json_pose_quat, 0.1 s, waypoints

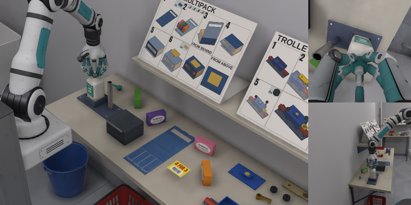R 550 213 169, 0 0 -100, 65 76 1, 28, tips 0 -22 146, 20 -6 146, 13 17 146, -13 19 146, -22 -7 146. Base. Camera -532 -1069 1238, 61 52 -59, 67 -74 4
{"arm": {"position": [0.550, 0.213, 0.169], "rotation": [0.001, 0.345, 0.939, 0.003], "gripper": 0.028, "thumb": [0.000, -0.022, 0.146], "index": [0.020, -0.006, 0.146], "middle": [0.013, 0.017, 0.146], "ring": [-0.013, 0.019, 0.146], "little": [-0.022, -0.007, 0.146]}, "base": [0.000, 0.000, 0.000]}

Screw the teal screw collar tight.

{"arm": {"position": [0.550, 0.214, 0.169], "rotation": [0.001, 0.479, 0.878, 0.003], "gripper": 0.014, "thumb": [0.000, -0.005, 0.137], "index": [-0.004, 0.002, 0.131], "middle": [-0.003, -0.003, 0.131], "ring": [-0.001, -0.001, 0.132], "little": [0.002, 0.000, 0.132]}, "base": [0.001, 0.000, 0.000]}
